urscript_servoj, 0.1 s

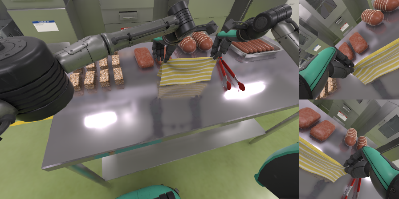R joints 30 66 -3 102 57 -72 19, 550 -445 135, 10 -1 -99, 99 -11 10, 0, tips 15 41 125, 23 50 126, 4 51 125, -13 47 122, -27 49 110. L joints 98 -17 -86 54 48 -76 69, 576 -223 132, 11 -1 -99, -99 11 -11, 0, tips 15 -41 125, 23 -52 126, 4 -51 125, -13 -47 122, -28 -49 110. Torso joints 230. Camera 140 -23 427, 61 -20 -76, -27 -96 4
servoj([0.5195, 1.1585, -0.0544, 1.7770, 1.0006, -1.2617, 0.3271]) # right
rq_move(255) # right
set_thumb([0.015, 0.041, 0.125]) # right
set_index([0.023, 0.050, 0.126]) # right
set_middle([0.004, 0.051, 0.125]) # right
set_ring([-0.013, 0.047, 0.122]) # right
set_little([-0.027, 0.049, 0.110]) # right
servoj([1.7081, -0.3017, -1.5025, 0.9428, 0.8325, -1.3200, 1.2002]) # left
rq_move(255) # left
set_thumb([0.015, -0.041, 0.125]) # left
set_index([0.023, -0.052, 0.126]) # left
set_middle([0.004, -0.051, 0.125]) # left
set_ring([-0.013, -0.047, 0.122]) # left
set_little([-0.028, -0.049, 0.110]) # left
set_torso([0.230])

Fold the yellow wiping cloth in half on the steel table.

servoj([0.6548, 1.1053, -0.1421, 1.7105, 0.9537, -1.2628, 0.2996]) # right
set_thumb([0.017, 0.065, 0.114]) # right
set_index([0.019, 0.038, 0.121]) # right
set_middle([0.005, 0.045, 0.122]) # right
servoj([1.7200, -0.3431, -1.4890, 0.8300, 0.8235, -1.2745, 1.1534]) # left
set_thumb([0.018, -0.066, 0.114]) # left
set_index([0.019, -0.038, 0.120]) # left
set_middle([0.005, -0.047, 0.122]) # left
set_ring([-0.012, -0.048, 0.122]) # left
set_little([-0.027, -0.050, 0.109]) # left
